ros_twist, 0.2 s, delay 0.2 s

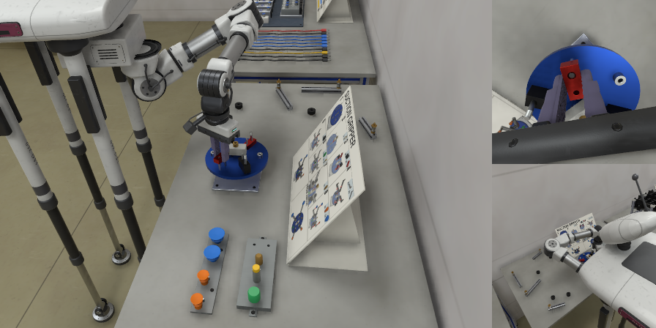R 482 -248 127, 0 0 -100, -80 59 0, 20. Base. Camera 608 -1133 820, -5 77 -63, 100 2 -5

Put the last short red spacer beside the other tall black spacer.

twist: {linear: {x: 0.001, y: 0.000, z: -0.012}, angular: {x: 0.00, y: 0.00, z: 0.00}}
gripper: {position: 0.000}
cmd_vel: {linear: {x: 0.000, y: 0.000}, angular: {z: 0.00}}
